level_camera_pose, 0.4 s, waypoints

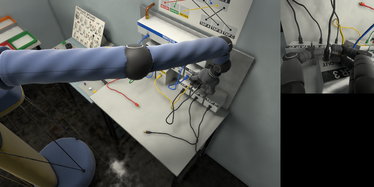R 282 937 728, -20 95 25, -72 -32 61, 17, tips 0 -21 158, 15 19 159, -15 19 160. Base. Camera 1961, -5 80 60, 100 6 0
R571734432480595525428468561017t500500500i500500500m500500500 B500500500

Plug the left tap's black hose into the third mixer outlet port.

R569735431483594529433467566018i500501501
